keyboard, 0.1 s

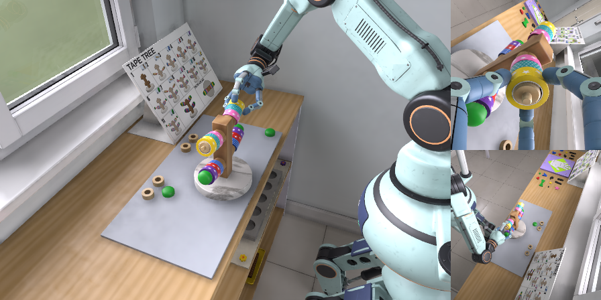R 29 499 808, -37 28 -88, -88 -42 24, 40, tips 0 -27 146, 25 14 146, -25 15 146. Base. Camera 708, 0 63 78, 100 1 0

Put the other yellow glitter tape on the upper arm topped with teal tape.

> z8 thumb 0 -5 0 index 4 2 0 middle -4 2 0
